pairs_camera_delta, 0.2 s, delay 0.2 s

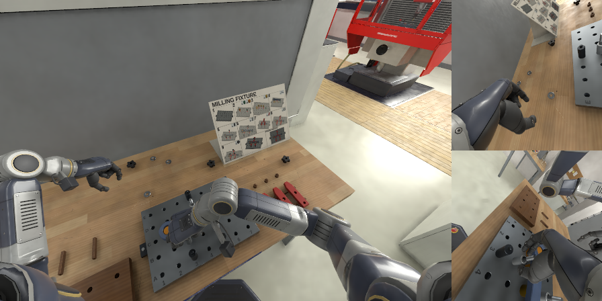R -121 272 514, -8 60 80, -93 25 -28, 29, tips 15 24 124, 23 68 125, 5 68 125, -10 41 59, -22 41 53. L -398 113 578, 0 70 72, -44 65 -63, 20, tips 15 -22 124, 15 -71 126, 6 -43 74, -10 -40 66, -21 -39 59. Base. Head 0 46. Camera 1481, 0 -70 -72

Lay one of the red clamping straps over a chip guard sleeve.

R: position x=+28 y=-52 z=-35 rotation rx=+0.5 ry=-0.5 rz=-0.6 grip=+3 thumb thumb_x=+0 thumb_y=-2 thumb_z=+0 index index_x=+0 index_y=+1 index_z=+0 middle middle_x=+1 middle_y=+3 middle_z=+0 ring ring_x=+0 ring_y=+0 ring_z=+5 little little_x=+0 little_y=-1 little_z=+4 | L: position x=+0 y=+0 z=+0 grip=-1 thumb thumb_x=+0 thumb_y=+0 thumb_z=+0 index index_x=+0 index_y=+0 index_z=+0 middle middle_x=+0 middle_y=+0 middle_z=+0 ring ring_x=+0 ring_y=+0 ring_z=+0 little little_x=-1 little_y=+0 little_z=+0 | base forward=+0 left=+0 turn_left=+0.0
